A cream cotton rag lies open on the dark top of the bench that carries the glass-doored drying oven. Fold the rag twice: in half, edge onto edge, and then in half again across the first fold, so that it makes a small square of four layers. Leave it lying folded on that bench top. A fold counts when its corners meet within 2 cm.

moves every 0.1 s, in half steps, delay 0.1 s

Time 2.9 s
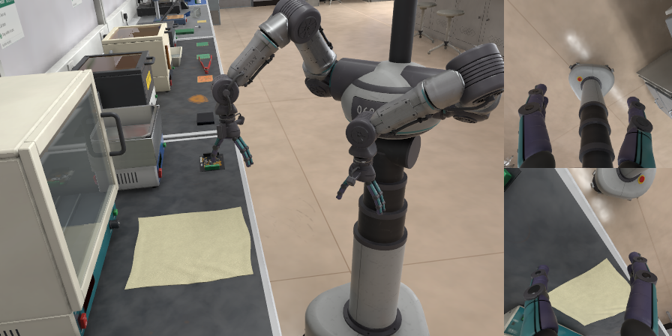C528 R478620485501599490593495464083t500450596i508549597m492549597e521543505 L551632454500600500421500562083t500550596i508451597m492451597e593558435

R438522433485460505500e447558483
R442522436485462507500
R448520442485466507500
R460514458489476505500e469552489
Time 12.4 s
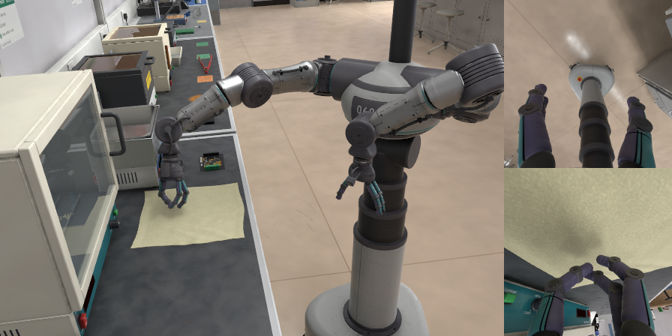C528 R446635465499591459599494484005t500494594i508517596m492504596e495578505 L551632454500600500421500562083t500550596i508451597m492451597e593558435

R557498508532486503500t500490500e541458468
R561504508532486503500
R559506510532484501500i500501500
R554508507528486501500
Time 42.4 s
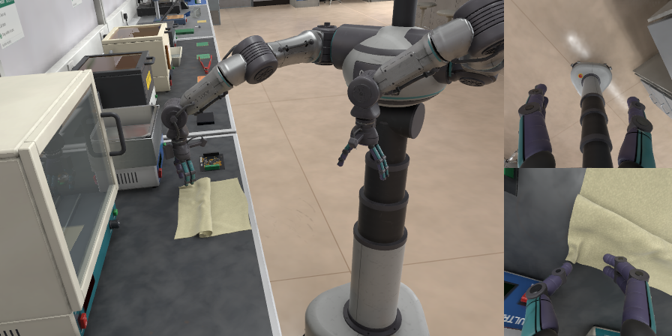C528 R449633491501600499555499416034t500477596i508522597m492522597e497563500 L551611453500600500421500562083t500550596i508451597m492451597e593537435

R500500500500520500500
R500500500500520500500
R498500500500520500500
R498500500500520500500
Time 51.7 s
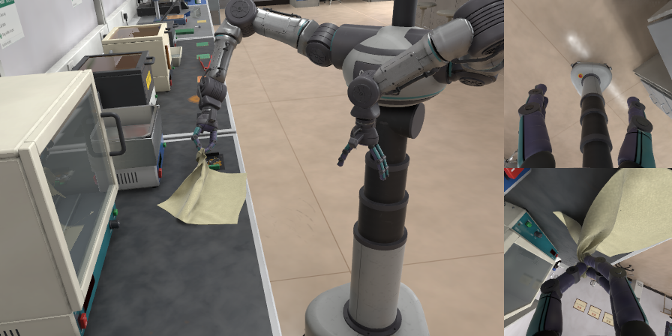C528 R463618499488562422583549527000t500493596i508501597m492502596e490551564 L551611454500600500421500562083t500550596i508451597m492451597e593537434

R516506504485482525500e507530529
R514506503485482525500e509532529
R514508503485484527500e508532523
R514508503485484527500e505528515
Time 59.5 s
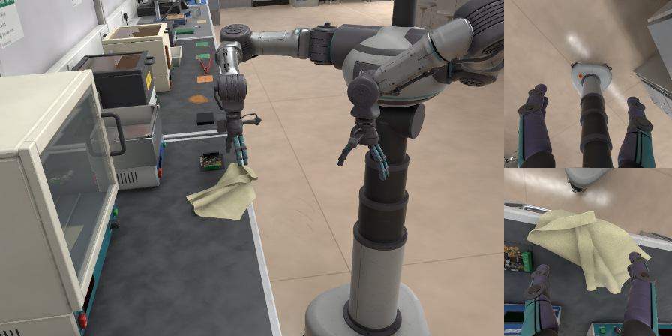C528 R481621495499600495532496405083t500450596i508549597m492549597e484564550 L551611453500600500421500562083t500550596i508451597m492451597e593537435

R496500496508516499500
R500500498
hold
hold
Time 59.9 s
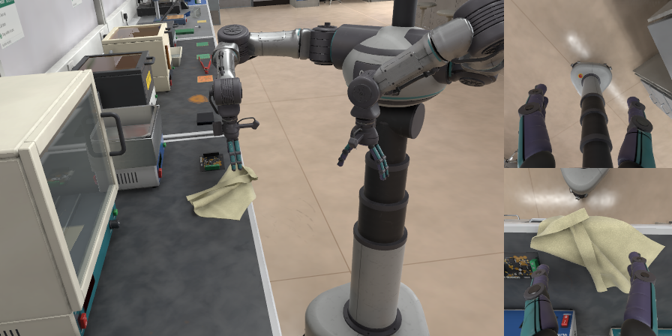C528 R481622494500600500522500402083t500450596i508549597m492549597e483564547 L551611453500600500421500562083t500550596i508451597m492451597e593537435

R500516500
R500532500e498516498
R500548500e501522492
R500554500e499522486
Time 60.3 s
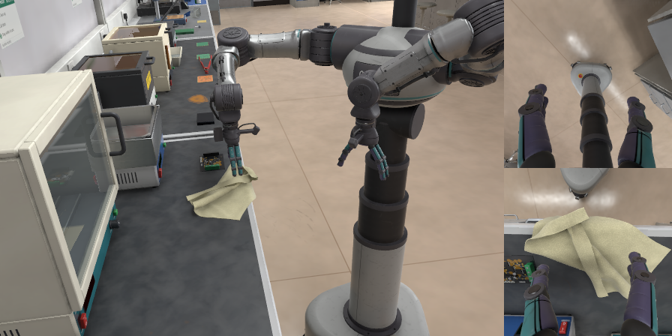C528 R480628494500600500522500402083t500450596i508549597m492549597e483567546 L551611454500600500421500562083t500550596i508451597m492451597e593538435

R500546502
R500536502
R502528500
R500522500
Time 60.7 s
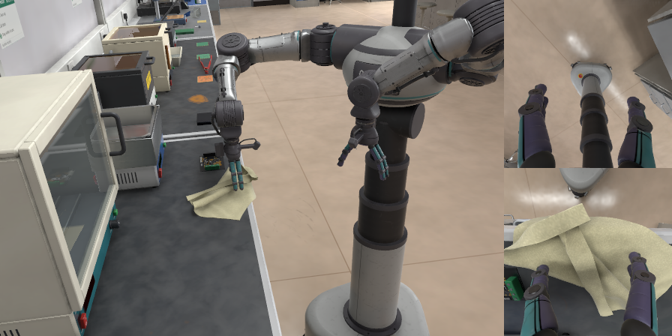C528 R480636494500600500522500402083t500450596i508549597m492549597e483569544 L551611453500600500421500562083t500550596i508451597m492451597e593537435

R500520500
R500518498
R495510487500496500500
R487504474500490500500
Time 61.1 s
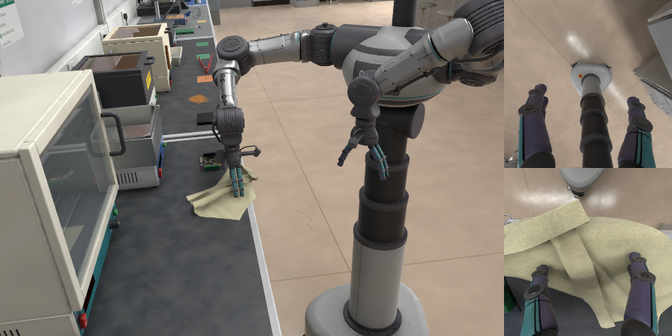C528 R480640493500600500523500403083t500449596i508550597m492549597e483571542 L551611454500600500421500562083t500550596i508451597m492451597e593537435

R477502470500486500500
R469502473500482500500
R462502480500482500500i500499500
R459502488500482500500t500502501
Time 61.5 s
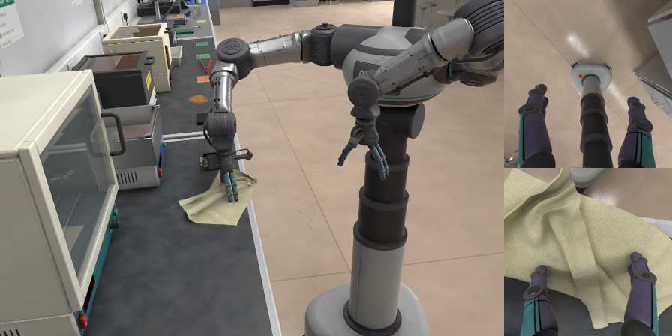C528 R475640488500600500533500406083t500449596i508550597m492549597e483571537 L551611453500600500421500562083t500550596i508451597m492451597e593537435

R463502492500484500500
R468498495500488500500t500504500i500497500m500498500
R482484498500492500500t500507500i500494500m500495500
R492464499t500509500i500492500m500492500
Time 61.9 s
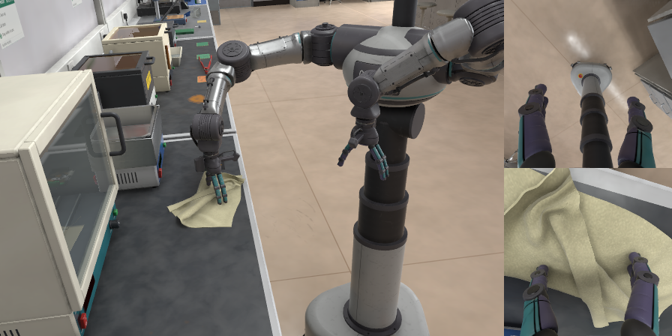C528 R468640486500600500543500410083t500451596i508548597m492548597e483572533 L551611453500600500421500562083t500550596i508451597m492451597e593537435

R491446493498498504500t500510500i500491500m500490500e499484514
R481442486495494508500t500510500i500490500m500489500
R461456472490490515500t500508500i500489500m500489500
R444474460486486523500t500506500i500489500m500489500
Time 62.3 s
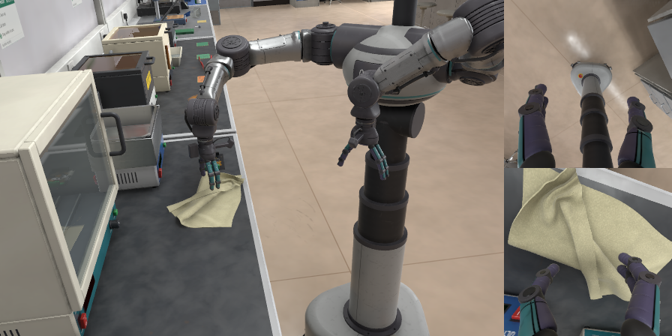C528 R464629484496600497546499411061t500463596i508536597m492536597e483569535 L551611454500600500421500562083t500550596i508451597m492451597e593537435

R436484455485484525500t500505500i500495500m500496500
R440490458487484525500t500505500i500495500m500495500
R453494465490488521500t500507500i500496500m500496500
R468496477492492515500t500499500i500496500
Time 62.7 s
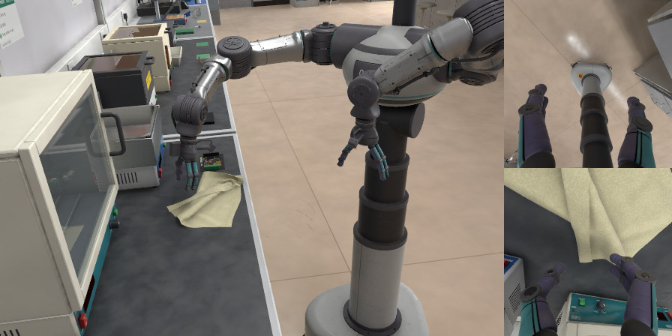C528 R451626474480597486556500417047t500470596i508528597m492528597e484568528 L551611453500600500421500562083t500550596i508451597m492451597e593537435

R483496488495496508500i500499500m500499500
Rt500500499i500499500m500499500
Rt500502500
Rt500505500i500496500m500496500
R500500500500502500500t500502500i500498500m500498500
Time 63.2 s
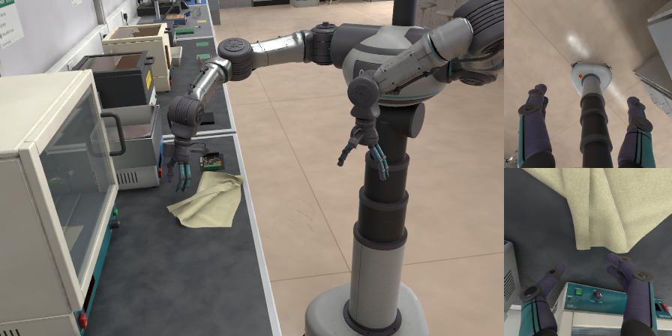C528 R448626472475595483558500419044t500470596i508526597m492526597e485568526 L551611453500600500421500562083t500550596i508451597m492451597e593537435

R500502500496516496500t500504500i500496500m500496500
R502502502493536491500t500505500i500497500m500497500
R502502504487560487500t500505500i500497500e500506500
R502502504484580484500t500502500
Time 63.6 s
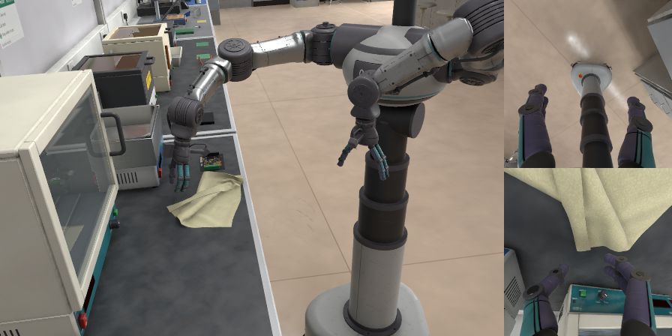C528 R448626472476596483547496412036t500475596i508522597m492522597e485569525 L551611453500600500421500562083t500550596i508451597m492451597e593537435

R502504504484590482500t500506499i500494499m500494499
R502502504484594482500t500501500i500499500m500499500
R504504504482596482500t500501500i500501500e500504498
R504504504484596482500m500502500
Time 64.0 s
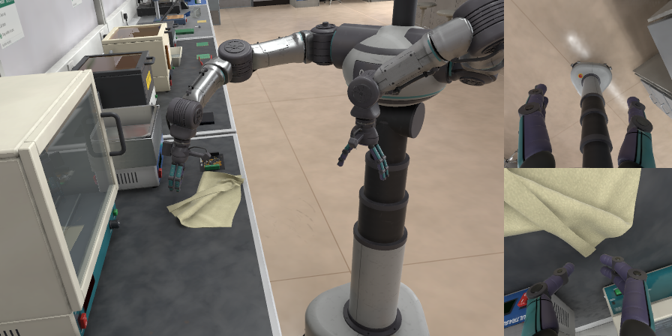C528 R448627473479597487474481405028t500479596i508518597m492519597e485569524 L551611453500600500421500562083t500550596i508451597m492451597e593537435

R502504504486596484500
R502502502486596484500e502508496
R502502504486596484500
R501504506485596486500
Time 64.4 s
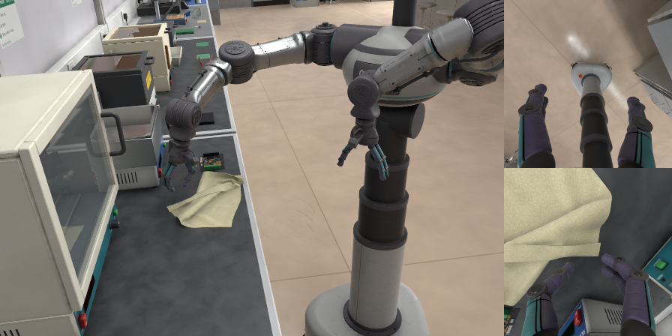C528 R449628474482598489422479441029t500479596i508520597m492520597e485570523 L551611453500600500421500562083t500550596i508451597m492451597e593537435

R502504504487598487500
R504504504489598487500
R504504504489596489500
R502502504489596489500e500508496
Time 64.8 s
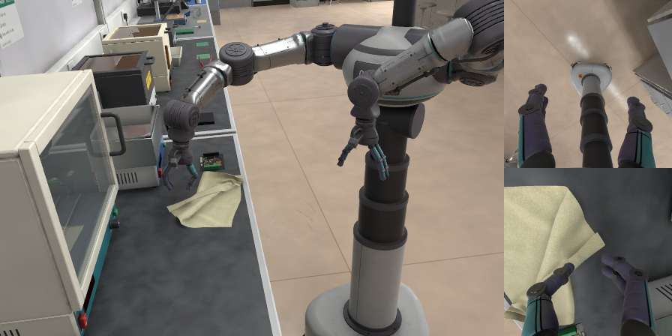C528 R449629475485599492402486510030t500479596i508520597m492520597e486570522 L551611453500600500421500562083t500550596i508451597m492451597e593537435

R502502504491594489500
R502506504493586491500
R502518502494562495500
R502530500496536498500
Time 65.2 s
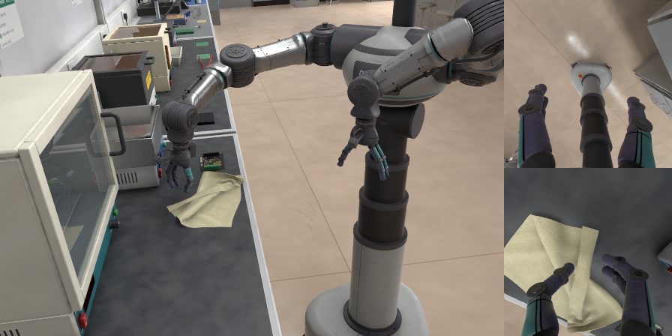C528 R449630476488599494430496571030t500479596i508520597m492520597e486571521 L551611453500600500421500562083t500550596i508451597m492451597e593537435

R500536500500516498500
R500534500
R502528500500500500500
R500520502
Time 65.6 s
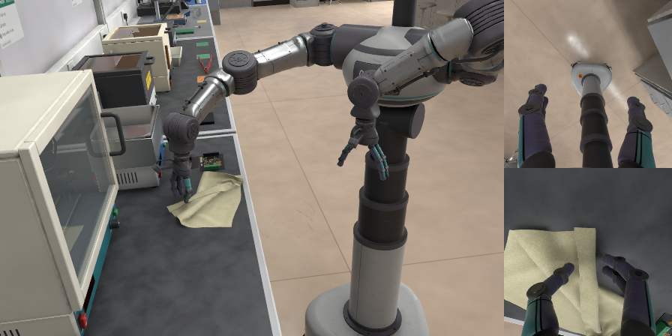C528 R450637476489599496443497582030t500479596i508520597m492520597e488575518 L551611453500600500421500562083t500550596i508451597m492451597e593537435

R495510508
R493502513
R493500511
R498500504
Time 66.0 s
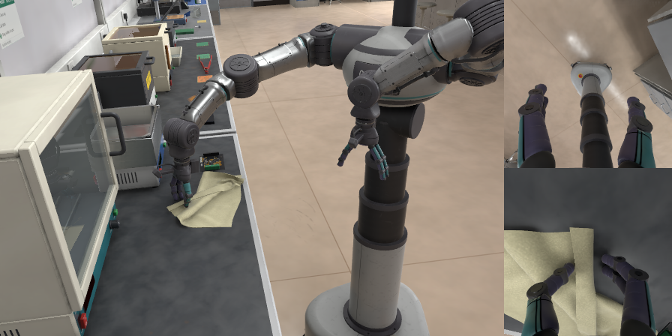C528 R449640477489599495443497582030t500479596i508520597m492520597e488577518 L551611453500600500421500562083t500550596i508451597m492451597e593537435

hold
hold
R500496500
Rt500501500i500498500m500498500
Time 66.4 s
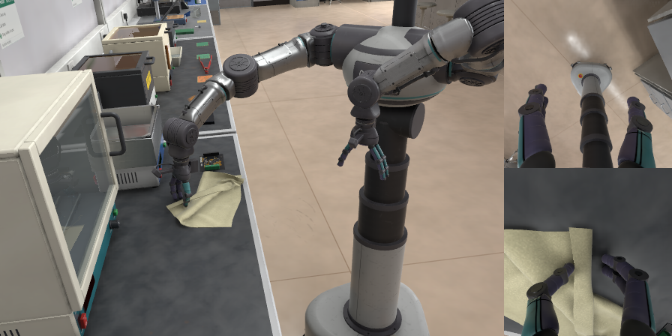C528 R448640478489599495443497582030t500479596i508520597m492520597e488577518 L551611453500600500421500562083t500550596i508451597m492451597e593537435

Rt500505500i500495500m500495500
hold
Rt500505500i500495500m500495500
Rt500505500i500495500m500495500
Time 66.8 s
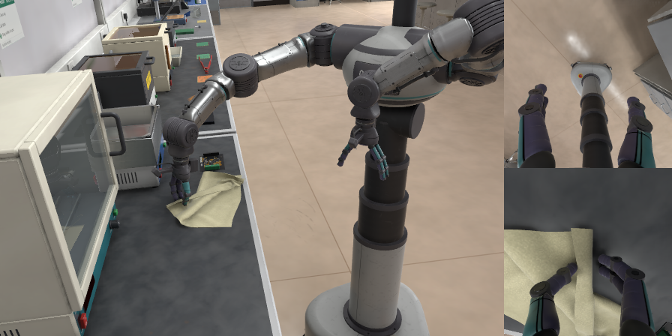C528 R448639478489599495443497582021t500483596i508516597m492516597e488577519 L551611453500600500421500562083t500550596i508451597m492451597e593537435

Rt500505500i500495500m500495500
Rt500504500i500495500m500495500
Rt500505500i500495500m500495500
Rt500505500i500495500m500495500
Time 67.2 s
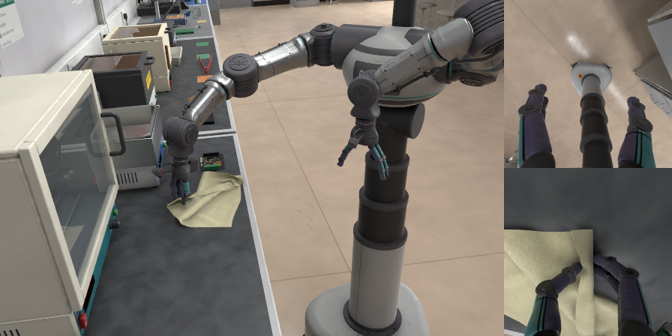C528 R448639478489599495443497582009t500489596i508510597m492510597e488577519 L551611453500600500421500562083t500550596i508451597m492451597e593537435

Rt500505500i500495500m500495500
Rt500505500i500495500m500495500
Rt500505500i500495500m500495500
Rt500505500i500495500m500494500
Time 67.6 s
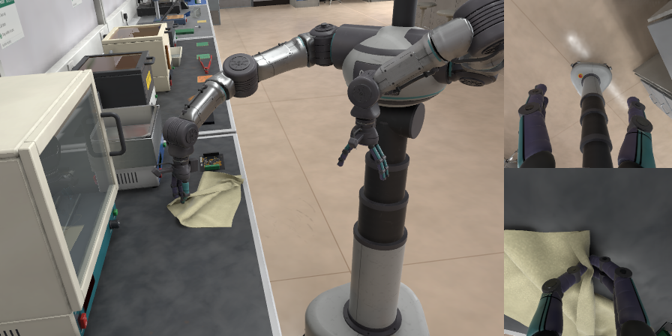C528 R448639478489599495443497582000t500494596i508505597m492505597e488577519 L551611453500600500421500562083t500550596i508451597m492451597e593537435

Rt500505500i500494500m500494500
Rt500506499i500493499m500494499
Rt500505498i500495498m500496498
Rt500510495i500490495m500491496
Rt500514492i500487493m500488494
Rt500515492
hold
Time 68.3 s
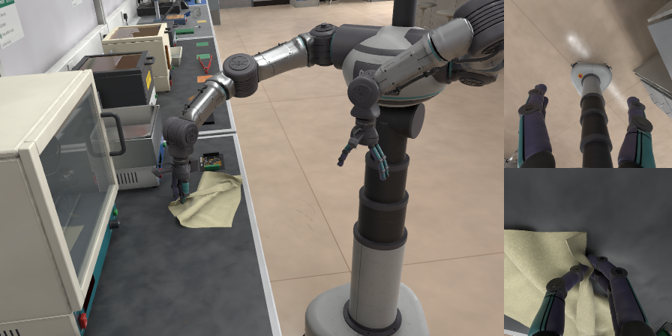C528 R448639478489599495443497582000t500496597i508504598m492501598e488577519 L551611453500600500421500562083t500550596i508451597m492451597e593537435

hold
R502484500
R502468498500498502500
R505466494501494510500
R509470491504488519500
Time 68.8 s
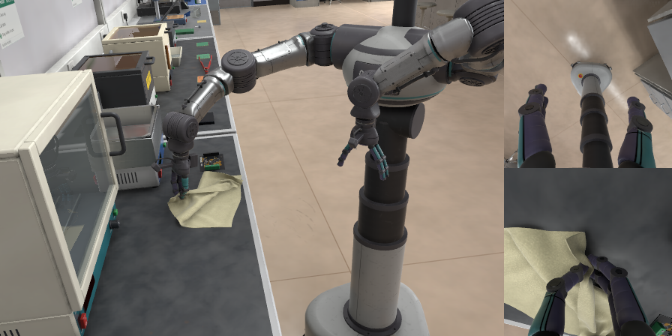C528 R449635477487599495442497582000t500496597i508504598m492501598e487575520 L551611453500600500421500562083t500550596i508451597m492451597e593537435

R511474487506484523500e493480511
R512478485508482523500
R514482485510482523500
R515484487509484525500
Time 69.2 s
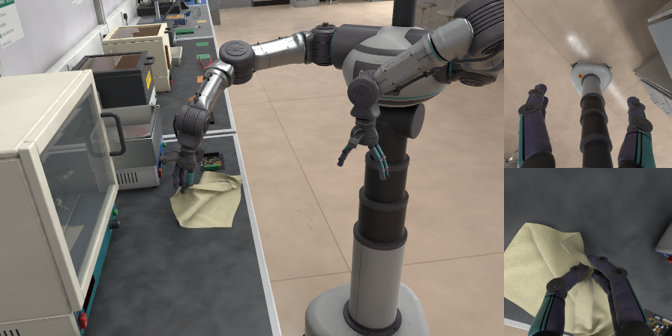C528 R451630474471596497434482573000t500496597i508504598m492501598e485570523 L551611454500600500421500562083t500550596i508451597m492451597e593537435

R517484490509484525500
R519486490510484523500
R519488490512484523500
R519488492511484525500
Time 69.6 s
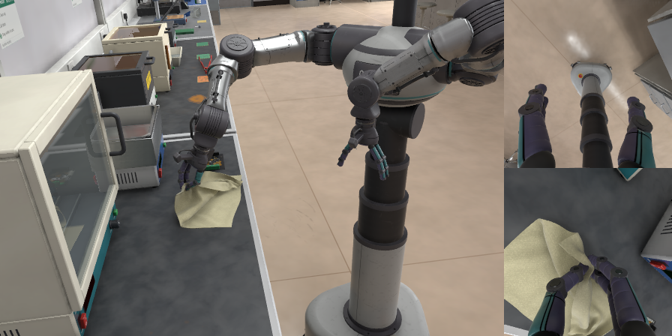C528 R455626472452588500431462562000t500496597i508504598m492501598e486565521 L551611453500600500421500562083t500550596i508451597m492451597e593537435

R519488492514484524500
R519490492514486524500e505496486
R519490492514486524500e506500484
R519490492514486524500
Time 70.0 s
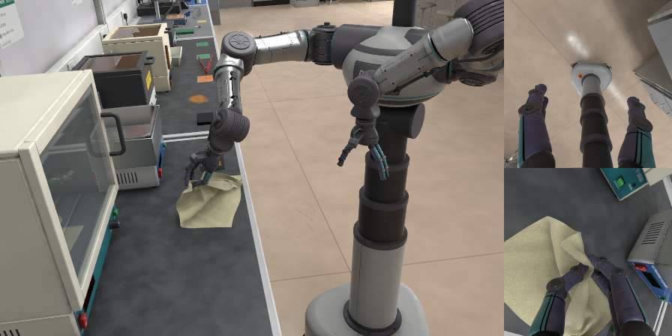C528 R458624470439579502433447551000t500496597i508504598m492501598e487564519 L551611453500600500421500562083t500550596i508451597m492451597e593537435

R517490494514490520500
R513492495511492515500
R506496499505496509500
hold
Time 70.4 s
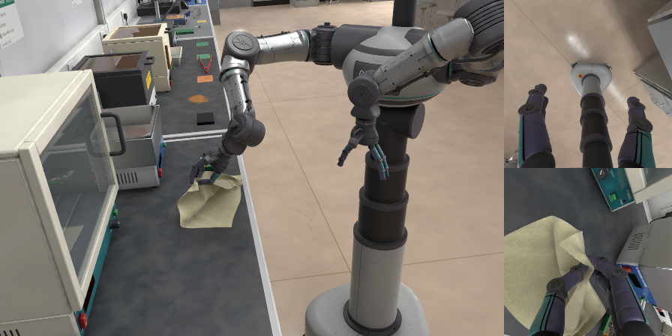C528 R461622469428570503437434541000t500496597i508504598m492501598e488563515 L551611453500600500421500562083t500550596i508451597m492451597e593537435

R502500500
hold
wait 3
R504502496505496507500
R511506493509492513500
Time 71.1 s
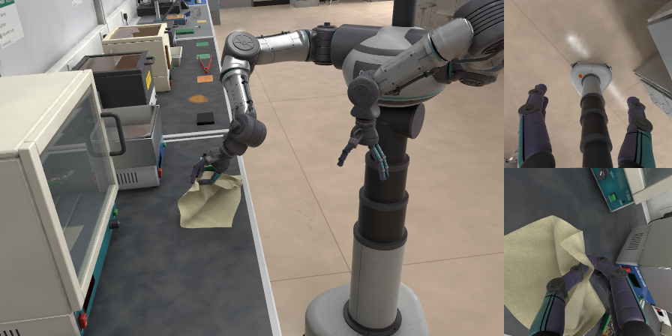C528 R461623469428570504437434541000t500496597i508504598m492501598e488563514 L551611453500600500421500562083t500550596i508451597m492451597e593537435

R515508491513492515500
R517508492514492518500
R517508492514492520500
R519508490514492520500
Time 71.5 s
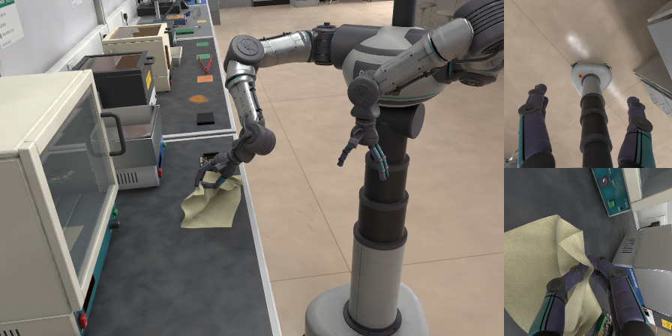C528 R464624467421561505443424531000t500496597i508504598m492501598e491565509 L551611453500600500421500562083t500550596i508451597m492451597e593537435

R519508490514492520500
R517510490514492518500
R517510490516492518500
R517508492516494518500t500514493
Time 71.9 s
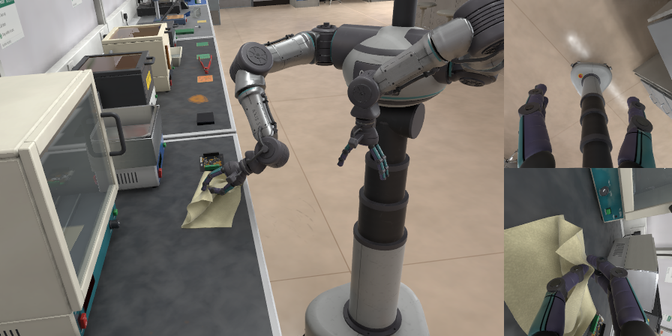C528 R467626465413549506453414519000t500496597i508504598m492501598e495568503 L551611453500600500421500562083t500550596i508451597m492451597e593537435

R515508493514496516500
R511506495511496513500
R506504497
R502500498502500502500
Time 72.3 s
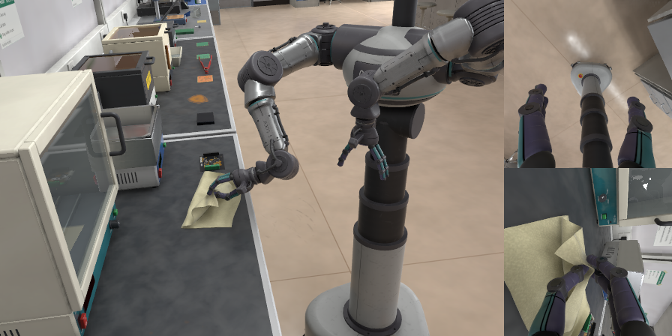C528 R470628463407537507463407508000t500496597i508504598m492501598e500572498 L551611453500600500421500562083t500550596i508451597m492451597e593537435

hold
hold
hold
hold
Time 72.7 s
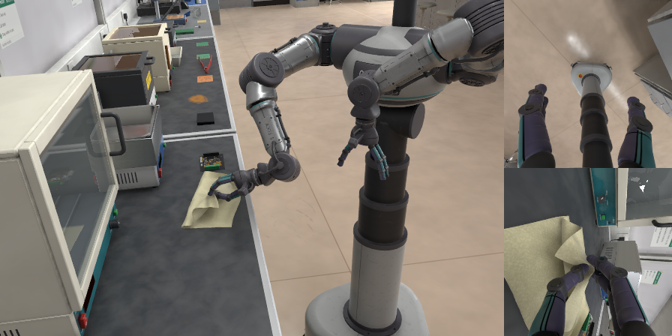C528 R471628463407536507464407507000t500496597i508504598m492501598e500572497 L551611453500600500421500562083t500550596i508451597m492451597e593537435

hold
hold
hold
hold
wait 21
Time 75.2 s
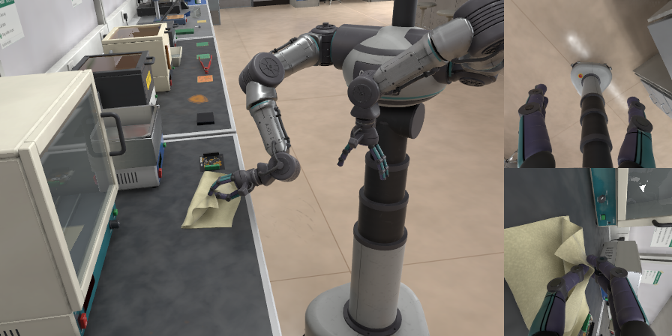C528 R471628463407536507464407507000t500496597i508504598m492501598e500572497 L551611453500600500421500562083t500550596i508451597m492451597e593537435

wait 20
R509510495502500502500
R515520487504498504500
R520524484504498504500
R520524486504498504500e524534486
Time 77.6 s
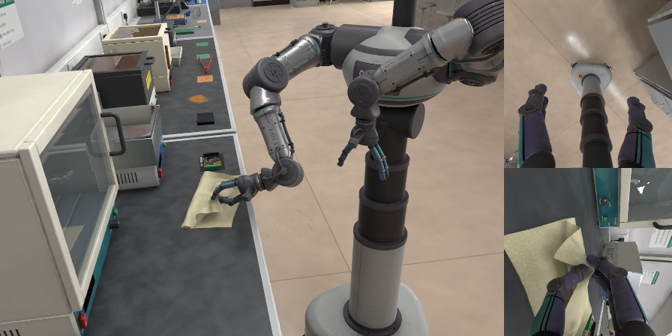C528 R473630461406534507466406505000t500496597i508504598m492501598e503574496 L551611453500600500421500562083t500550596i508451597m492451597e593537435

R518524486504498504500e523534490
R515520487504500504500
R511512493
hold
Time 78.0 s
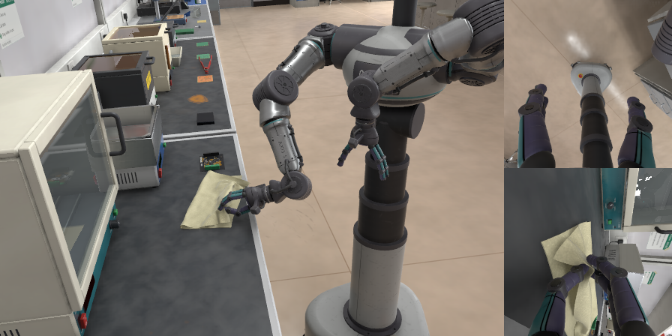C528 R476635458405531507469405503000t500496597i508504598m492501598e508581493 L551611453500600500421500562083t500550596i508451597m492451597e593537435

hold
hold
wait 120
R501502494499500490500
R499504490498498480500i500488494
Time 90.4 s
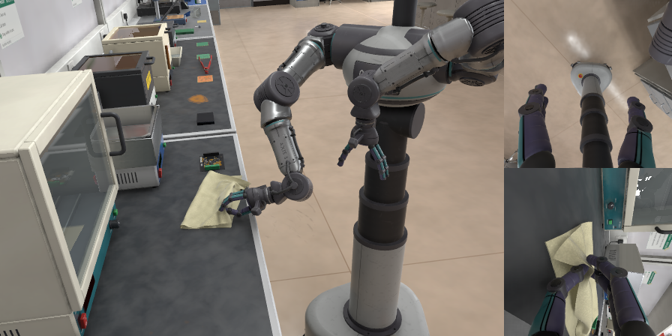C528 R476635458405531507469405503000t500496597i508504598m492501598e508582493 L551611453500600500421500562083t500550596i508451597m492451597e593537435

R499502492500498484500t500508495i500493496m500495496
Rt500496498i500504498m500506499
Rt500489499i500510499m500513499
Rt500487500i500512500m500514500
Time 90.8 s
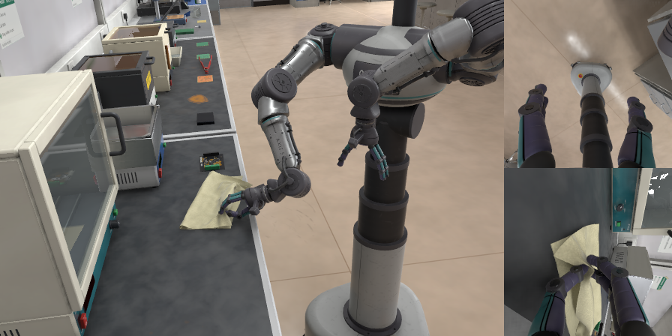C528 R476636457409541507460409503000t500496596i508505597m492502597e507580493 L551611453500600500421500562083t500550596i508451597m492451597e593537435

Ri500509500
Rt500496500i500504500m500505500
Rm500501500
R500498500
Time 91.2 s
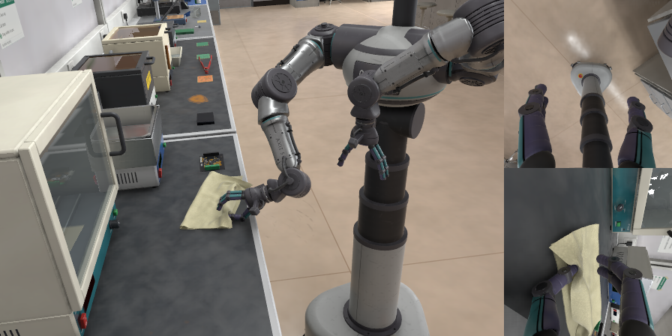C528 R476636457409541507460409503020t500484596i508515597m492515597e507580493 L551611453500600500421500562083t500550596i508451597m492451597e593537435

R500496500
R500492502
hold
hold
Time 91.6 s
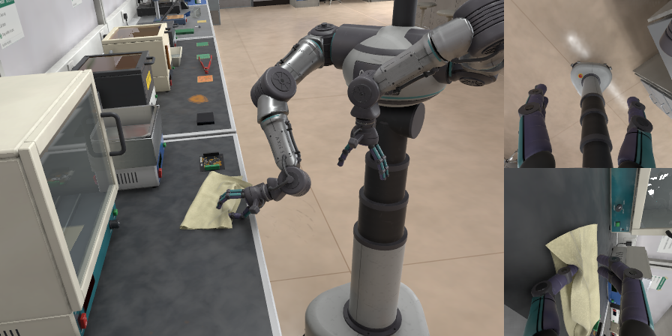C528 R476635457409541507459409503020t500484596i508515597m492515597e507579493 L551611453500600500421500562083t500550596i508451597m492451597e593537435

hold
R514496501500502498500t500499500i500501500m500501500 L506498497
R530494503 L513498493
R540494504498502496500 L526500485
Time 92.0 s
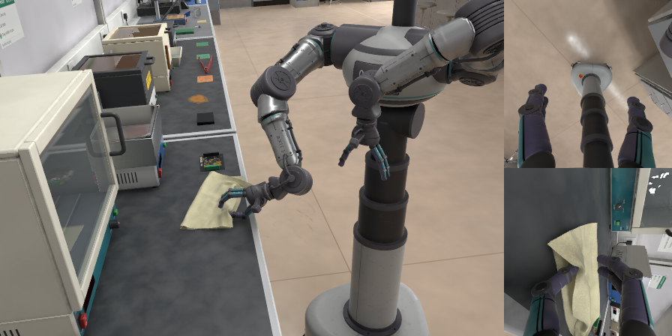C528 R479635457409541507459409503021t500483596i508516597m492516597e507578493 L552611453500600500421500562083t500550596i508451597m492451597e594537434

R539492508498504496500t500499500i500501500m500501500 L536500478
R538488518499508494500t500496500i500505500m500505500 L545500470
R539488530501514494500t500494500i500506500m500506500 L550500467
R536486542501518494500e487490509 L552498467
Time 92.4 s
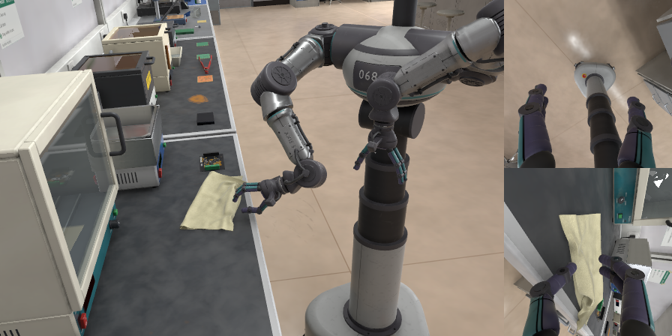C528 R487633460411545511455411506026t500481596i508518597m492518597e507576492 L560611448500600500421500562083t500550596i508451597m492451597e601537432

R533484550499520494500e480492514 L552498467
R529488551498522496500e487490509 L547500471
R525494551500522498500e494488503 L541500474
R519500546502520502500e500490498 L530500481
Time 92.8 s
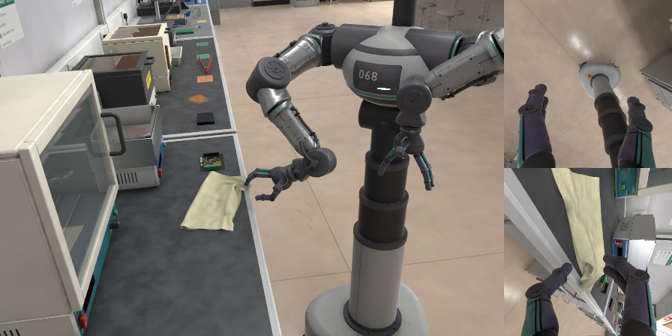C528 R494630471416548524454412513033t500477596i508522597m492522597e504574494 L570611441500600500421500562083t500550596i508451597m492451597e614537429

R515504546502520504500e505494494 L517500490
R511506545502520504500e500498500 L509498495
R510508543502518504500
R508510535502514502500e488524515
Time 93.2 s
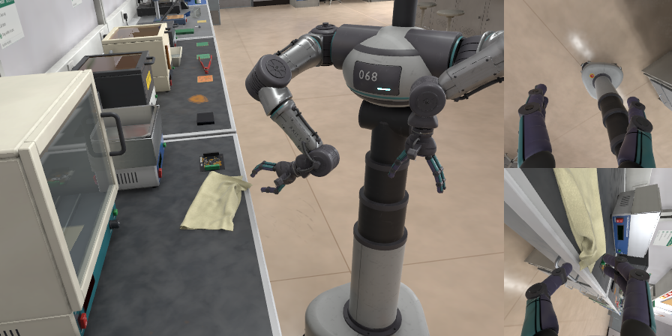C528 R497631481419546536458411519034t500477596i508522597m492522597e504573494 L574611438500600500421500562083t500550596i508451597m492451597e620538429

R506508525502512502500e486536521
R501504514e490526515
Re495510508
hold
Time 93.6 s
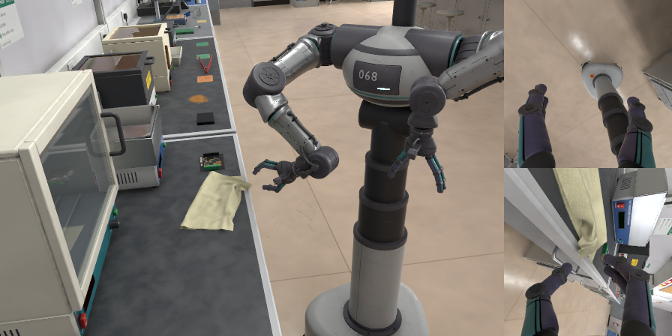C528 R498633486421544542461410521034t500477596i508522597m492522597e502578497 L574611439500600500421500562083t500550596i508451597m492451597e620538429

hold
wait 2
R495506510498500498500t500502500i500498500m500498500
R488514521496500496500t500507499i500495499m500495499e484512520
R483518524497500494500t500502500i500499500m500499500e479514528
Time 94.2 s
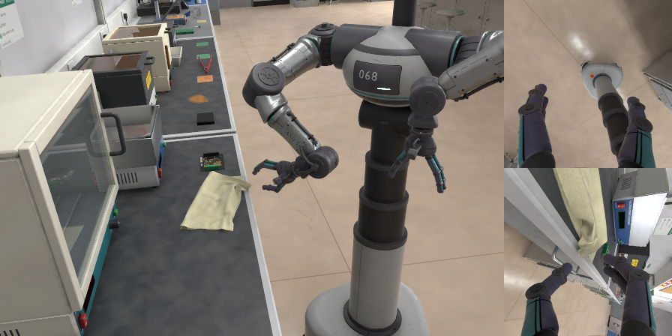C528 R497634487421545542460411521032t500478596i508521597m492521597e500579500 L574611438500600500421500562083t500550596i508451597m492451597e619538429

R480518522497500494500
R480514520496500496500i500501500
R482510518498500496500
R482506514
